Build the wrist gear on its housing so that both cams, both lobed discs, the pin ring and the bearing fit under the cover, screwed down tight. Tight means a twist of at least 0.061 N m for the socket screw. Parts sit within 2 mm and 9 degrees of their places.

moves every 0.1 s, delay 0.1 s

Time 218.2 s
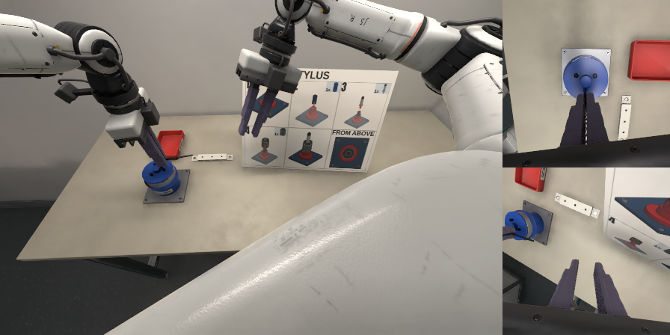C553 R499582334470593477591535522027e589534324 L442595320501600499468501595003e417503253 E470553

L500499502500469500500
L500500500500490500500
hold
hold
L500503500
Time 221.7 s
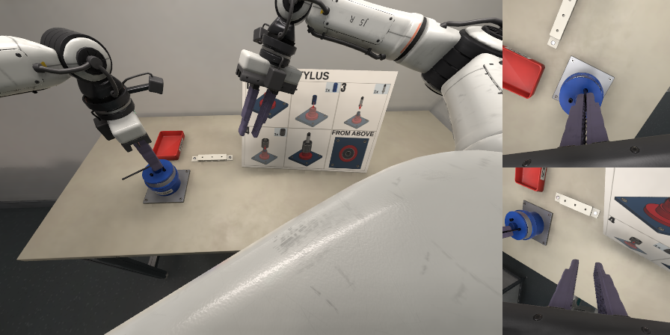C553 R499582334470593477591535522027e589534324 L438596318500600502552502415003e405516251 E470553

L499506504499557501500e504508505
L500506505499557501500e505507505
L500506505500557501500e503508505
L501506504500557501500
L501506504500553500500
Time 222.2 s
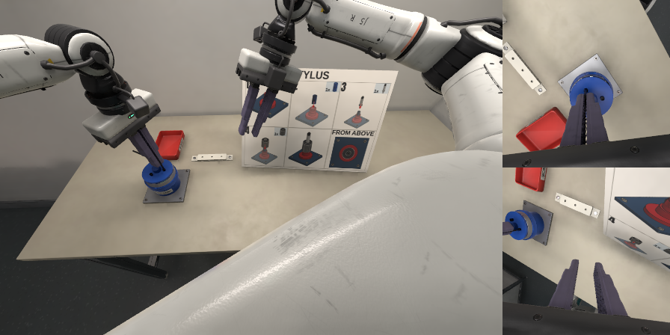C553 R499582334470593477591535522027e589534324 L438596321501600501450501413003e406520253 E470553

L500506502500534500500
hold
L499505500500502501500
hold
hold
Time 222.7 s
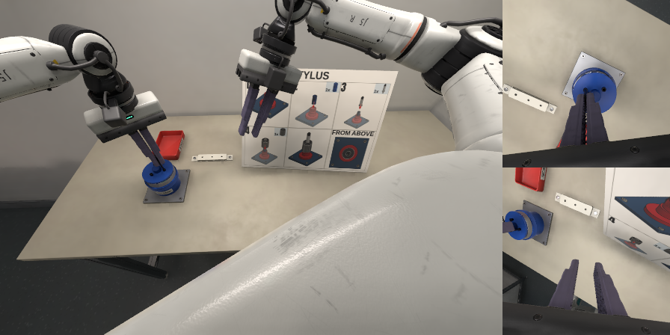C553 R499582334470593477591535522027e589534324 L438596322501600501420501440003e407522254 E470553

L499502500500498500500
L499499500500492500500
L498497498500473501500
L497496496500454501500
L498498495500446500500
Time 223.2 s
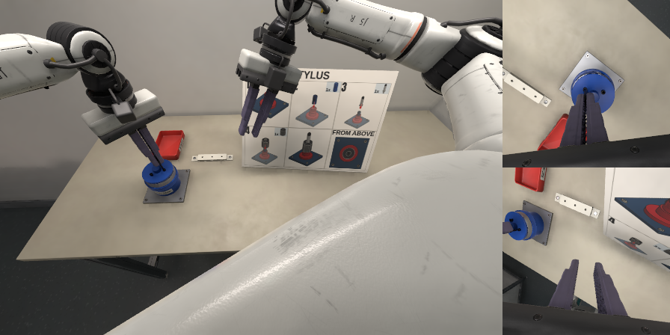C554 R499582334470593477591535522027e589534324 L438595321500600501441500419003e407521253 E470553

L499500495500445499500e498491496
L500501495500445500500
L501500496500445500500
L502500496500445500500
L502500496500445500500
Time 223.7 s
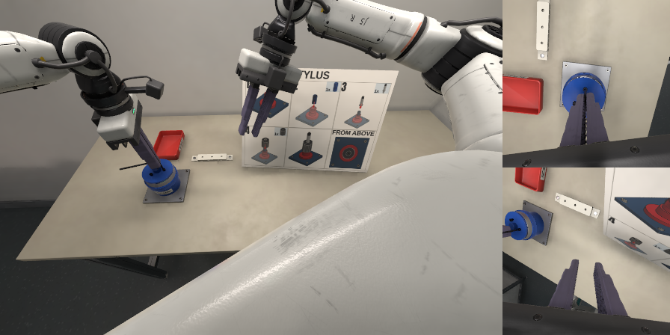C553 R499581334470593477591535522027e589534324 L438595318500600501541501409003e406517251 E470553

L503500497500445500500e502490498
L504500497500445500500e504489499
L504501498500445500500e505490500
L504500499500448500500
L503499500500468500500
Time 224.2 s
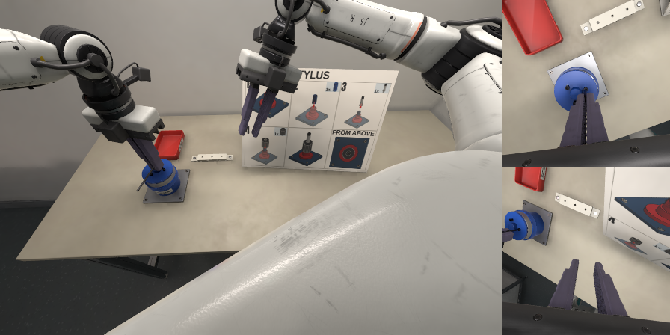C553 R499582334470593477591535522027e589534324 L440595317499600500599501489003e407512251 E470553

L501500500500489500500
hold
hold
L500501500
L500502501
L500502501
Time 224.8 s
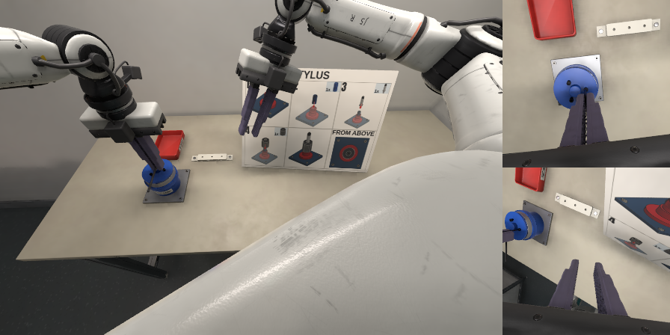C553 R499582334470593477591535522027e589534324 L441595317499600500600501508003e408511251 E470553

L500502502
L500501501
L499501500
L499501498
L499501497
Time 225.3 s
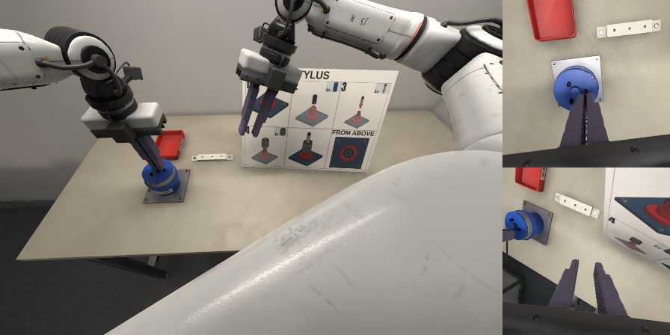C553 R499582334470593477591535522027e589534324 L441596317499600500600501508003e408511251 E470553

L500501498
L501501499
L502501500500501500500
L502502501500502500500
L501502501500503500500
